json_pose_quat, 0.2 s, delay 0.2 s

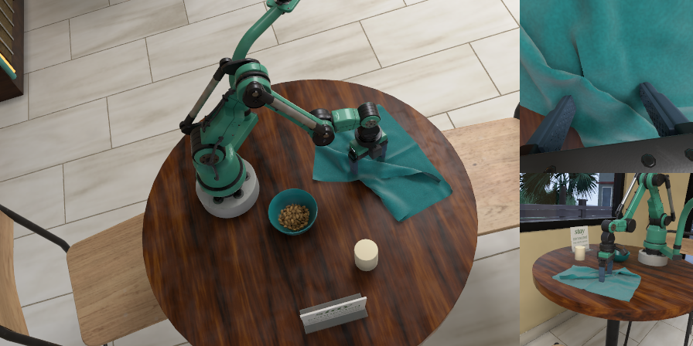R 258 209 759, -1 -1 -100, 47 88 -1, 66. Camera 560 -387 1866, -39 35 -85, 84 52 -17
{"arm": {"position": [0.258, 0.209, 0.759], "rotation": [0.004, -0.244, -0.970, 0.007], "gripper": 0.066}}

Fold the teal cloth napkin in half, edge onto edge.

{"arm": {"position": [0.257, 0.207, 0.759], "rotation": [0.005, -0.244, -0.970, 0.007], "gripper": 0.076}}
